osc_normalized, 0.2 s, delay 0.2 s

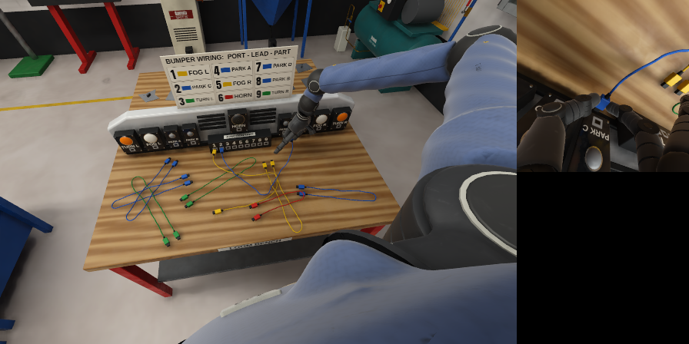R 744 -613 937, 24 -1 -97, -13 99 -4, 65, tips 0 -16 175, 15 126 155, -15 17 178. Base. Head -30 53. Camera 120 -48 1750, 52 -30 -80, -51 -86 0

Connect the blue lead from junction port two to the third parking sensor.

[0.075, 0.022, -0.004, -0.013, -0.010, 0.008, 0.35, 0.000, 0.000, 0.000, 0.000, 0.000, 0.000, 0.000, 0.000, 0.000, 0.000, 0.000, 0.000, 0.000, 0.000]
